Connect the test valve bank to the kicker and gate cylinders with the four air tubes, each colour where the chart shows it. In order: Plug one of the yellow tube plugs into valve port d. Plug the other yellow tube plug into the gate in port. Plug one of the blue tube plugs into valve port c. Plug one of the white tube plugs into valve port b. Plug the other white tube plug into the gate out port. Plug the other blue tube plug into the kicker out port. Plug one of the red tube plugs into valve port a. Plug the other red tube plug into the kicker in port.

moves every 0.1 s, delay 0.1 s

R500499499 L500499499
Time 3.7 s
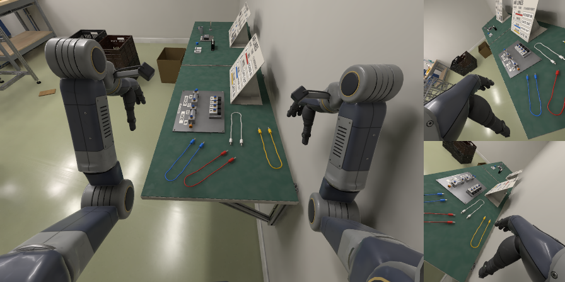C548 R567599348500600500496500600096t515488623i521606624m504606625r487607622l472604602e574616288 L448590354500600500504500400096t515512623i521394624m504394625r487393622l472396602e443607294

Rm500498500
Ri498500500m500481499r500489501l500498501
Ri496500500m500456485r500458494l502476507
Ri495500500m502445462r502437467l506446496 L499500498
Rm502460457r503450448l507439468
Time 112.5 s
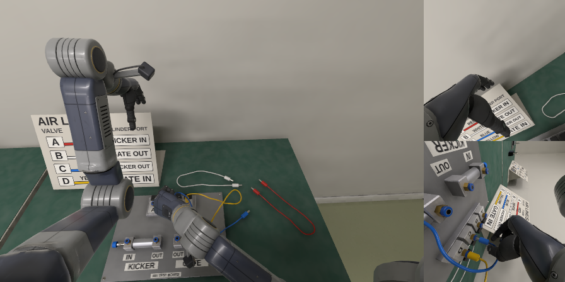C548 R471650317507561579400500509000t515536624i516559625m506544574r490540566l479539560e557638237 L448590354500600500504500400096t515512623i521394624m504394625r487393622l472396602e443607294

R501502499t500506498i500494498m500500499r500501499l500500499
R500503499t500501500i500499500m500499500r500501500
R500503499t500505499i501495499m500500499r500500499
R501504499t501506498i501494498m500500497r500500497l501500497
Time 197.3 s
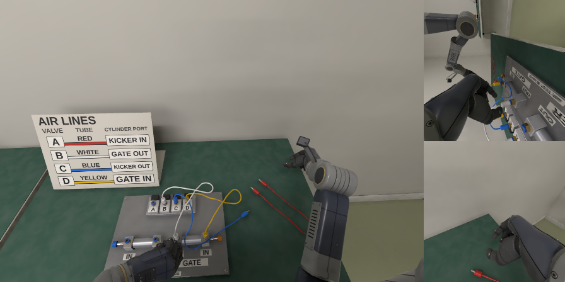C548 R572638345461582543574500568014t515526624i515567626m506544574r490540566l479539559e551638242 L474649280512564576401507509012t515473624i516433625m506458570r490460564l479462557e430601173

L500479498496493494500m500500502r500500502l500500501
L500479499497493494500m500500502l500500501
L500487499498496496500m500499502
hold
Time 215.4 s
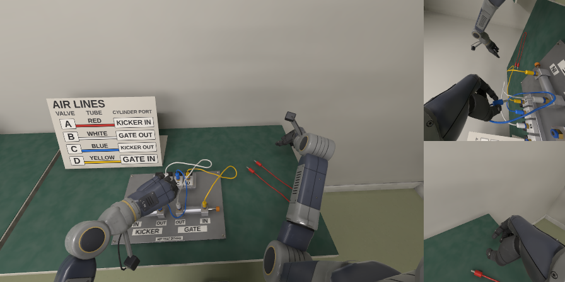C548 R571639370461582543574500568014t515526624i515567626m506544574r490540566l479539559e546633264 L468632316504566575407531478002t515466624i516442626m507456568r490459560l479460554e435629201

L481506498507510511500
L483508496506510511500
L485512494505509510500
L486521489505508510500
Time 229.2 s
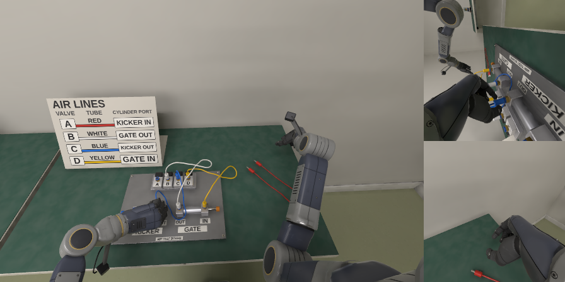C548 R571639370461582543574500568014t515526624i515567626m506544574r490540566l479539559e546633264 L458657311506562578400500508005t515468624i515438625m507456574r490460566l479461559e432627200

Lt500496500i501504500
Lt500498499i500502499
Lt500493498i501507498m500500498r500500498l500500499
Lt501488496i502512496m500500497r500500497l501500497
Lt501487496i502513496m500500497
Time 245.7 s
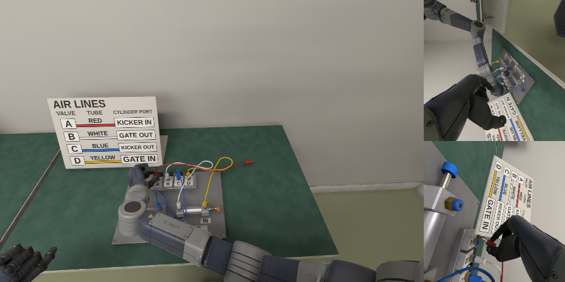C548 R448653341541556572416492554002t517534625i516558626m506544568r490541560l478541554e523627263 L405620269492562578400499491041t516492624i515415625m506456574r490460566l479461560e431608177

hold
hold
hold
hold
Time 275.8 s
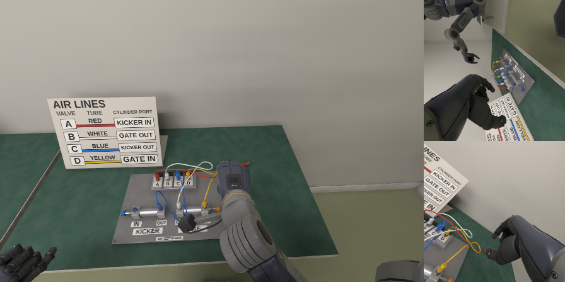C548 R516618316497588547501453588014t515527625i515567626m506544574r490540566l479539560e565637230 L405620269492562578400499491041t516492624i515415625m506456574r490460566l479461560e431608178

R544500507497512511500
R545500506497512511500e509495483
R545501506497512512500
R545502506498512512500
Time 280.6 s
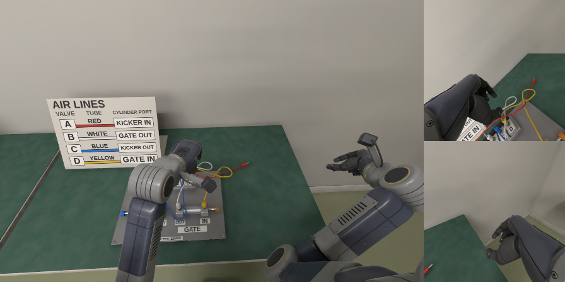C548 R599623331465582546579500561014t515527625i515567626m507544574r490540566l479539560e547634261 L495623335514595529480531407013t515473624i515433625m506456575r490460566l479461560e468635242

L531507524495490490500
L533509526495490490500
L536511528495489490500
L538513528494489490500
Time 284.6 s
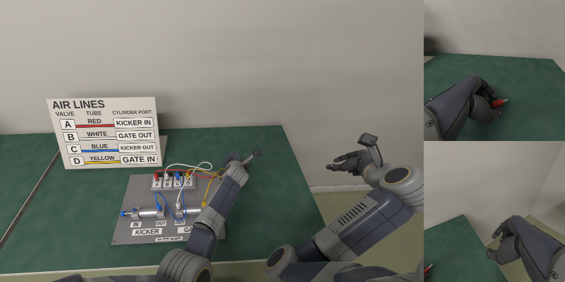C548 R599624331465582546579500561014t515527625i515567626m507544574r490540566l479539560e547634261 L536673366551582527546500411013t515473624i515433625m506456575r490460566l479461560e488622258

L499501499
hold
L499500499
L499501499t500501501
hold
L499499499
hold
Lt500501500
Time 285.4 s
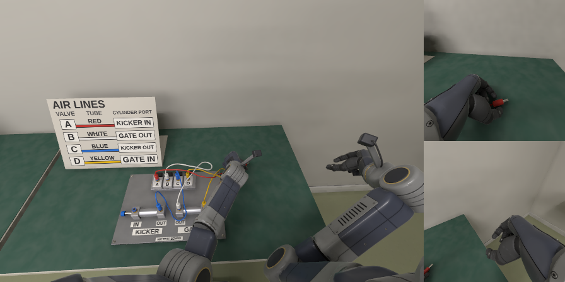C548 R599624331465582546579500561014t515527625i515567626m507544574r490540566l479539560e547634261 L536673366551582527546500411014t515473625i515433625m506456575r490460566l479461560e488622258

hold
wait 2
Lt499496500i500503501
Lt499495500
Lt499494500i500505500
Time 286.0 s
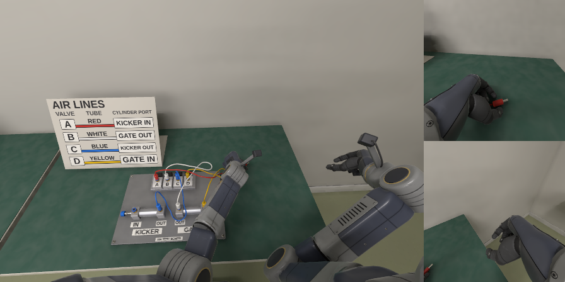C548 R599624331465582546579500561014t515527625i515567626m507544574r490540566l479539560e547634261 L536673366551582527546500411012t515472625i515434626m506456575r490460566l479461560e488622258

Lt500494500i501507500
Lt500494500i501507500
Lt500494500i501506500
Lt499498499i500503499
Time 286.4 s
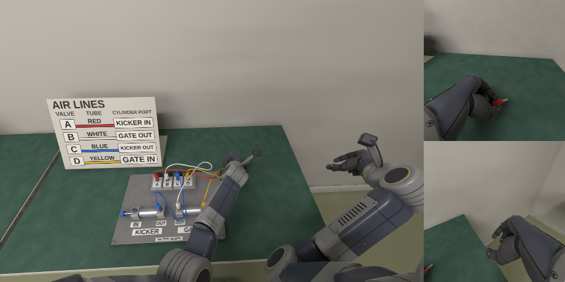C548 R599624331465582546579500561014t515527625i515567626m507544574r490540566l479539560e547634261 L536673366551582527546500411003t516467625i516441626m506456575r490460566l479461560e488622258

L499500499t500494498i501507498m500500499r500500499l500500499
Lt500493497i501508497m500500497r500500497l501500497
Lt500494498i501505498
L499500499m500500497r500500497l501500497
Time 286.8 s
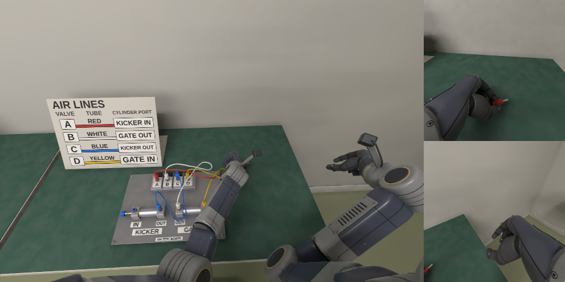C548 R599624331465582546579500561014t515527625i515567626m506544574r490540566l479539560e547634261 L536673366551582527546500411002t516466625i516442626m506456573r490460564l479461558e488622258

Lt500495499m500500497r500500497
L499500499m500500497r500499498l500499498
hold
hold
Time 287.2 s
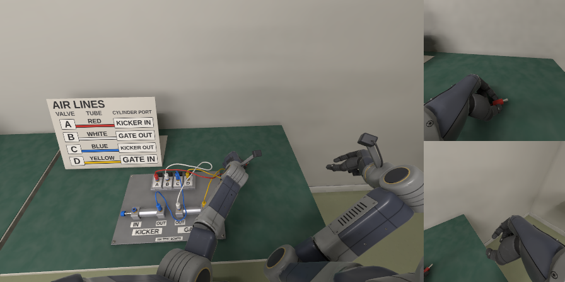C548 R599624331465582546579500561014t515527625i515567626m507544574r490540566l479539560e547634261 L536673366551582527546500411002t516466625i516442625m506456569r490459561l479460555e488622258

hold
Lt499494498m500500499r500499499
Li501506498l500500499
Lt499493498i501507498m500500498r500499498
Lt499492498m500500498r500499498l500499498
Lm500500497r500499498
hold
Lr499500499l500500499
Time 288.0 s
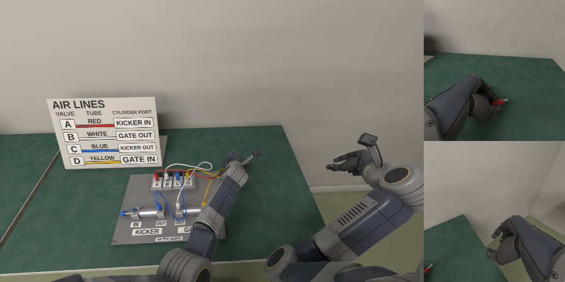C548 R599624331465582546579500561014t515527625i515567626m507544574r490540566l479539560e547634261 L536673366551582527546500411002t516466625i516442625m507456565r490458558l478459553e488622258

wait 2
L499498499
L499495499t500493498i501506498
L499489499t500495499i501505499m500500501l501500501
L499482499r500500501
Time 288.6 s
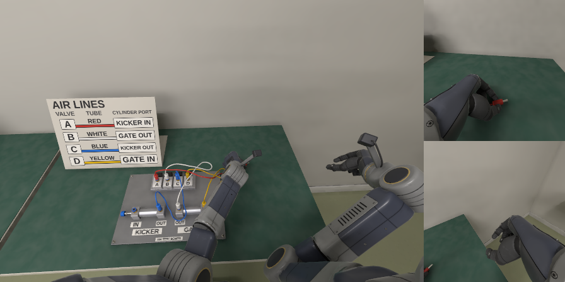C548 R599624331465582546579500561014t515527625i515567626m507544574r490540566l479539560e547634261 L536672366551582527546500411002t515466624i516442626m507456565r489458558l478459552e488622257

L500474496501501501500i500505499m500500502r500501502l501501502
L501469492501502502500
L503469485502502502500t501495498m500500502
L504472478502503503500
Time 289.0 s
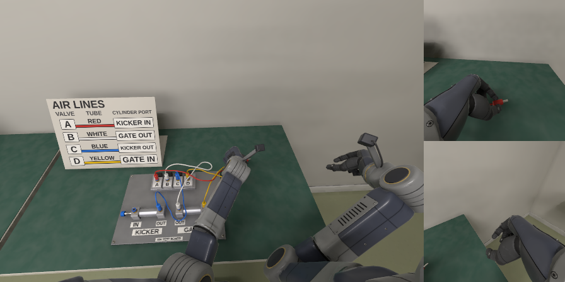C548 R599624331465582546579500561014t515527625i515567626m507544574r490540566l479539560e547634261 L537661364550582527545502411002t515466625i516441626m507456567r490459560l479460554e489623254

L504475473502503504500
L504478470502504504500
L503482467503504504500
L502486465503505505500
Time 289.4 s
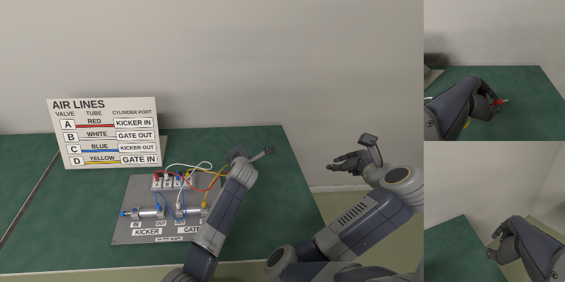C548 R599624331465582546579500561014t515527625i515567626m507544574r490540566l479539560e547634261 L539650352547584527540507409002t515466624i516441626m507456568r490459560l479460554e486627245

L500489462503505506500i501506498
L498490461503505506500m500500499
L496490462503505505500
L495490465503506506500e482508484
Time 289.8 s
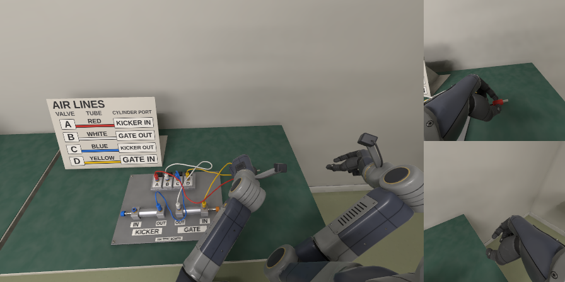C548 R599624331465582546579500561014t515527625i515567626m507544574r490540566l479539560e547634261 L538645336542586528532515407002t515466624i516442626m507456568r490459560l479460554e477632237

L493490471503506507500
L491489478504507508500
L486486483505509509500
L481484485506510511500t501495499i500504499
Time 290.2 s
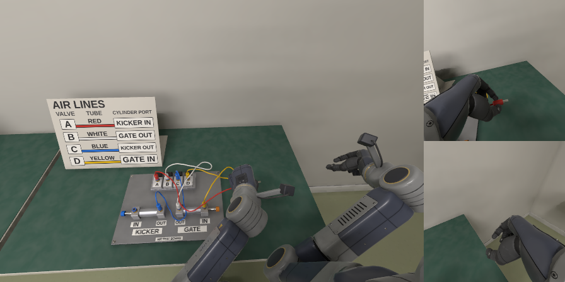C548 R599624331465582546579500561014t515527625i515567626m507544574r490540566l479539560e547634261 L535641325535589530521524405002t515466624i516442626m507456567r490459560l479460554e469635234

L477482485507510511500
L473482485507511511500m500500501
L470483487506511512500
L468485488506510512500
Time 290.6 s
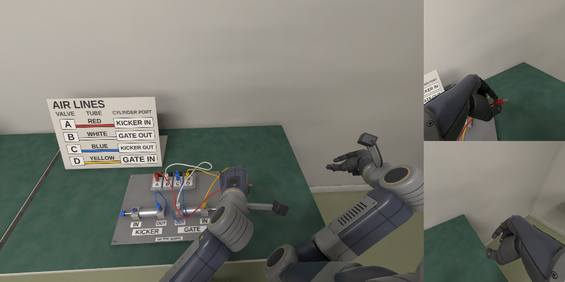C548 R599624331465582546579500561014t515527625i515567626m507544574r490540566l479539560e547634261 L524633319525591534500535406002t516466624i516442626m507456568r490459560l479460554e458637232

L468488490507510511500
L468491491507511511500
L469494493506511512500
L469496496506510512500
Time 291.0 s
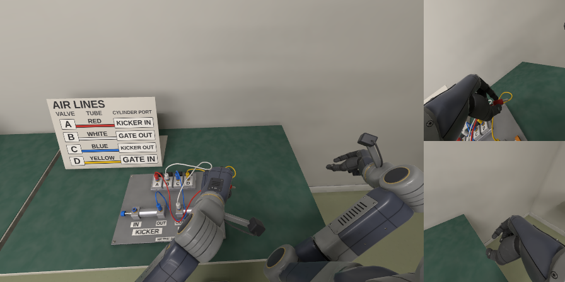C548 R599624331465582546579500561014t515527625i515567626m507544574r490540566l479539560e547634261 L510629315515590540478543412002t516466624i516442626m507456568r490459560l479460554e444638231

L470497497507510512500
L469497497507510511500
L468497498507510511500e461490492
L468498498506510512500
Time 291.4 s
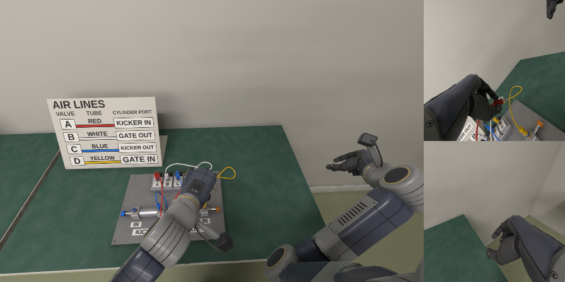C548 R599624331465582546579500561014t515527625i515567626m506544574r490540566l479539560e547634261 L497627315506588548458546422002t516466624i516442626m507456568r490459560l479460554e428635227

L468498498506511512500
L467499499507511511500e455477489
L467499498507510511500
L467499498507510511500
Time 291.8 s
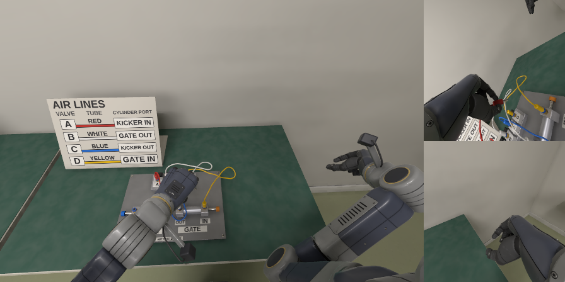C548 R599624331465582546579500561014t515527625i515567626m506544574r490540566l479539560e547634261 L482627315499583556438544435002t516466624i516442626m507456568r490459560l479460554e409625223

L467500497507510512500
L468500496507511512500
L468501495506511511500
L468503495506510511500
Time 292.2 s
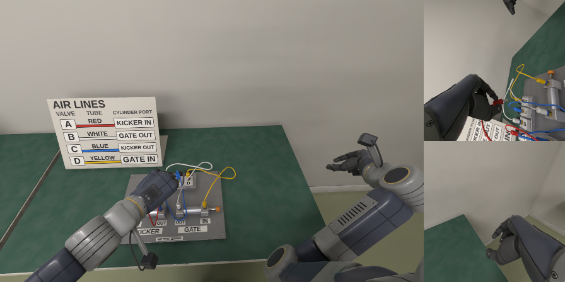C548 R599624332465582546579500561014t515527625i515567626m507544574r490540566l479539560e547634261 L468626314495576565421537451002t516466624i516442626m507456568r490459560l479460554e389605217

L473504495505508509500
L480505496504506507500e490473487
L484506496503505506500e498486485
L484506496503505505500e503492482
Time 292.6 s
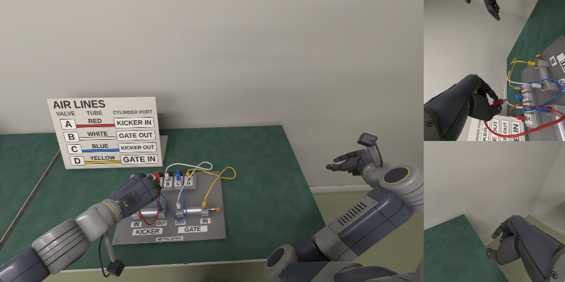C548 R599623332465582546579500561014t515527625i515567626m507544574r490540566l479539560e548634262 L457628313494570571412530463002t516466624i516442626m507456568r490459560l479460554e384590211

L485506496503505505500e506497481
L485506497503504505500e508500483
L486506497503504506500e507501485
L486507497503505506500e507501487
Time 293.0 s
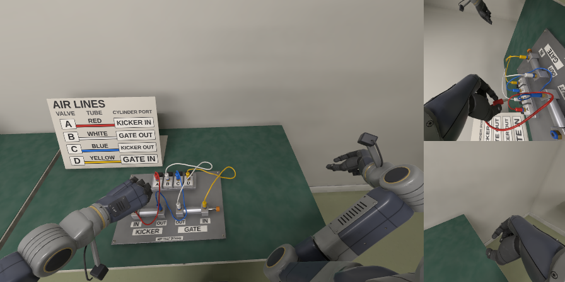C548 R599623332465582546579500561014t515527625i515567626m507544574r490540566l479539560e547634262 L450631312493567574408525469002t516466624i516442626m507456568r490459560l479460554e386590203

L485508497503506506500e508503486
L483510497504507507500e518513481
L480514496505508509500e529527477
L479519495506509509500e537535479
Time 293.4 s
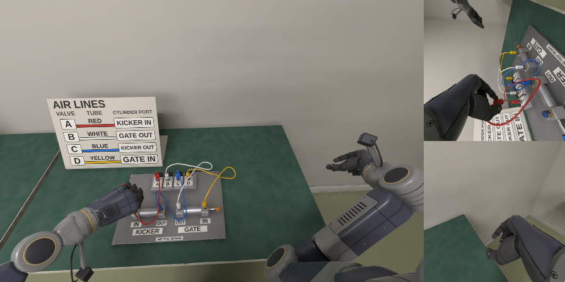C548 R599624332465582546579500561014t515527625i515567626m507544574r490540566l479539560e548634261 L443635311493562578404516479002t516466624i516442626m507456568r490459560l479460554e395596195

L480526494506509509500t500496499i501505498e538536485
L487528496505508508500
L494527498504506507500
L498522499502504505500
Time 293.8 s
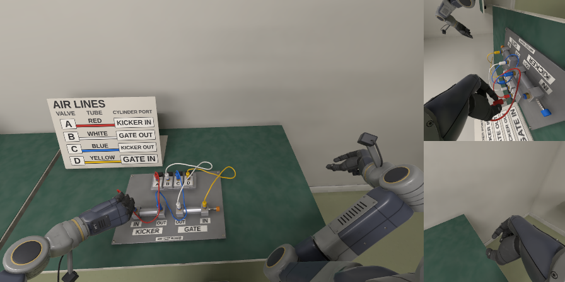C548 R599623332465582546579500561014t515527625i515567626m507544574r490540566l479539560e547634262 L436645310496554584400506492002t516466624i516442625m507456568r490459560l479460554e407608192

L500516498501503503500
L501509498
L501503499500500501500
hold
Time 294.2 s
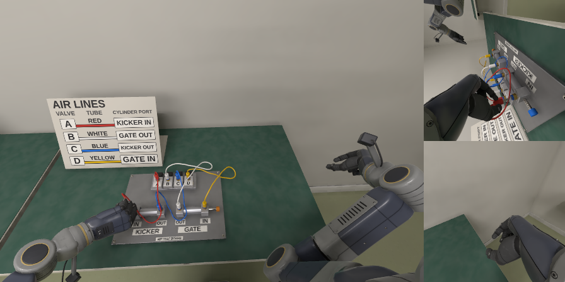C548 R599623332465582546579500561014t515527625i515567626m507544574r490540566l479539560e547634262 L436652309497553585400502496002t516466624i516442625m507456568r490459560l479460554e409610192

hold
hold
hold
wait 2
L501501498502500498500
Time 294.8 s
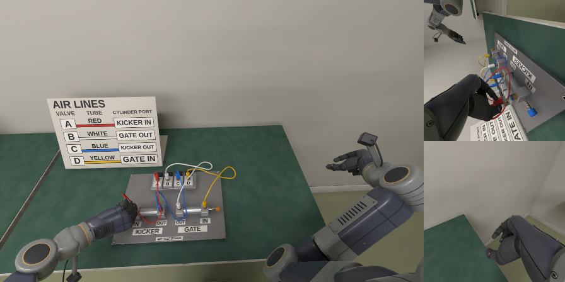C548 R599623332465582546579500561014t515527625i515567626m507544574r490540566l479539560e547634262 L436652309497553585400501495002t516466624i516442625m507456568r490459560l479460554e408610192

L501503498504500496500
L500504499505500496500
L501503499504500496500
L500501499502500498500
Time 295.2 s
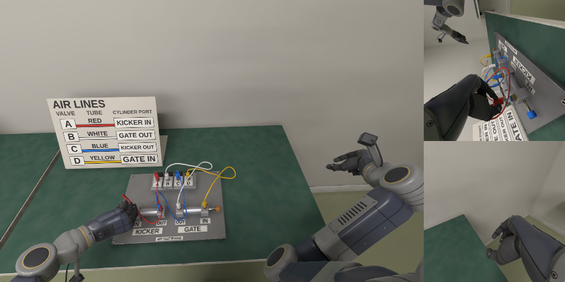C548 R599623332465582546579500561014t515527625i515567626m507544574r490540566l479539560e547634262 L436653309499548588400507495002t516466624i516442625m507456568r490459560l479460554e415613191

L500500499
hold
hold
hold
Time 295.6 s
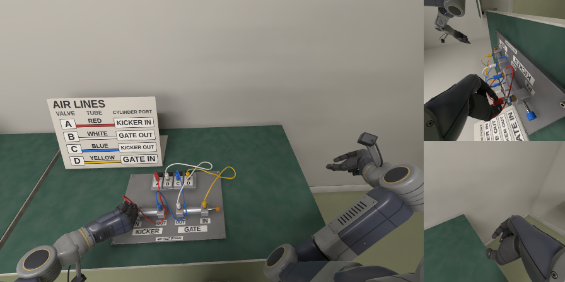C548 R599623332465582546579500561014t515527625i515567626m507544574r490540566l479539560e547634262 L436653309500548588400508496002t516466624i516442625m507456568r490459560l479460554e415614191

hold
L499500500
hold
L500500499
L500500499
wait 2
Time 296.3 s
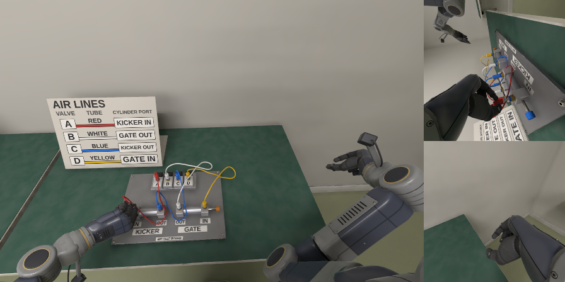C548 R599623332465582546579500561014t515527625i515567626m507544574r490540566l479539560e547634262 L436654310500548588400508496002t516466624i516442625m507456568r490459560l479460554e415614191

hold
L500500499
L500501499
hold
L501501498
L501502498
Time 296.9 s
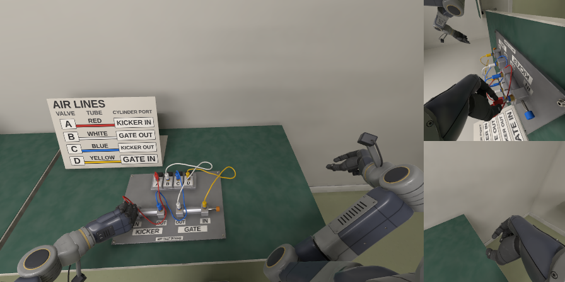C548 R599623332465582546579500561014t515527625i515567626m506544574r490540566l479539560e547634262 L436654310500548588400508496002t516466624i516442625m507456568r490459560l479460554e415614191

L500502499
L500502499
L500502499
L500502499
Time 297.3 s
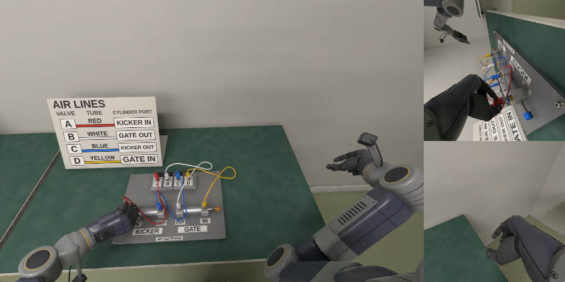C548 R599623332465582546579500561014t515527625i515567626m507544574r490540566l479539560e547634262 L436655310500547588400508496002t516466624i516442625m507456568r490459560l479460554e416614191

L500502499
L500503499
hold
L500499499
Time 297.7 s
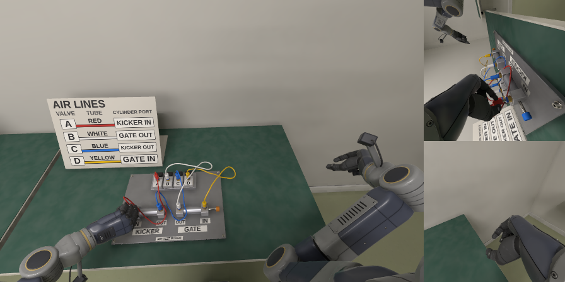C548 R599623332465582546579500561014t515527625i515567626m506544574r490540566l479539560e547634262 L436656310500547588400508496002t514466624i516442625m507456568r490459560l479460554e416615192

hold
L500499500
hold
Lt502495499
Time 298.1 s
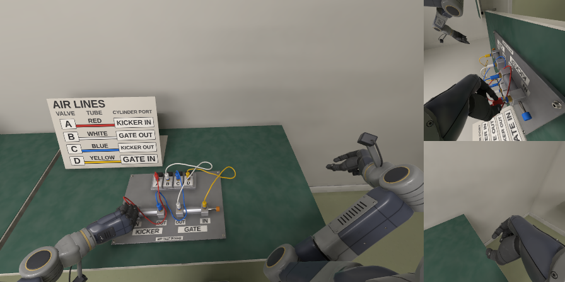C548 R599623332465582546579500561014t515527625i515567626m507544574r490540566l479539560e547634262 L436655310500548588400508496002t515466624i516442625m507456568r490459560l479460554e416615191

hold
Lt501497499i500503499
Lt500499500i500501500
Lt500501500i500499500
Lt500503500i500497500
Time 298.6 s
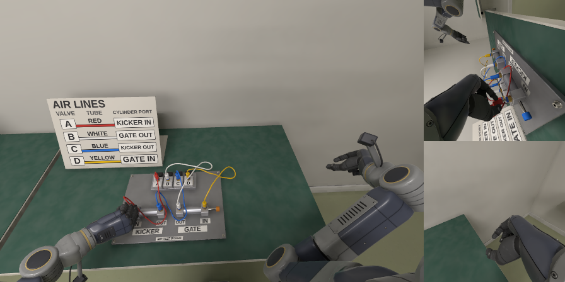C548 R599623332465582546579500561014t515527625i515567626m507544574r490540566l479539560e547634262 L436655310500548588400508496003t515467625i516441626m507456568r490459560l479460554e416615191

Lt500504500i500496500
hold
Lt500501500i499497500m500500502r500500502l500500502
Lm500501503l500500503
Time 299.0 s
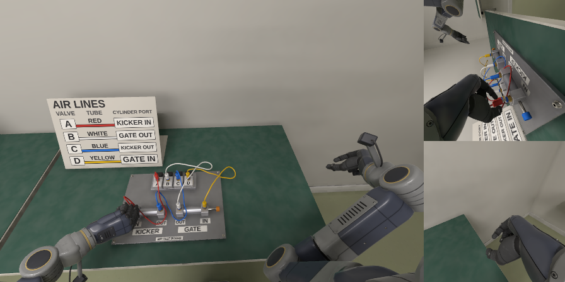C548 R599623332465582546579500561014t515527625i515567626m507544574r490540566l479539560e547634262 L436655310500548588400508496008t515470625i516437626m507456569r490459560l479460555e416615191

L501498499m500501504r500499503
L501496499498500501500m500501503r500500502
L500494499495501502500r500500502l500500502
L500492499493501503500m499499502r500500502
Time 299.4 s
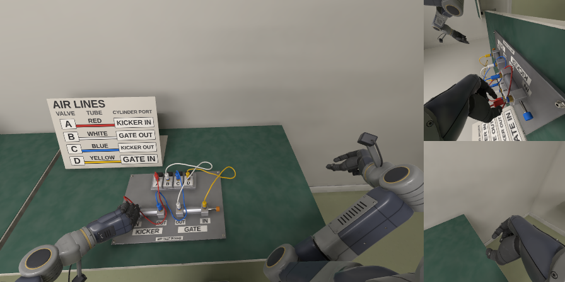C548 R599623332465582546579500561014t515527625i515567626m507544574r490540566l479539560e547634262 L436654310500551586400506496008t515470625i515436626m507457573r490459564l479460558e413613192

L500491500493500503500r500500502
L500491501494500503500r500501501l500501501
L500492502494500503500
L500493502495500502500r500501501
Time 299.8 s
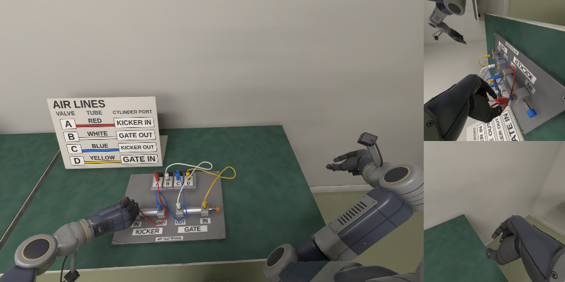C548 R599623332465582546579500561014t515527625i515567626m507544574r490540566l479539560e547634262 L436651310497559580400501496009t515470625i515436626m506456574r490459565l478461559e404608195

L500495501497500501500e487492507
hold
L501499499
hold
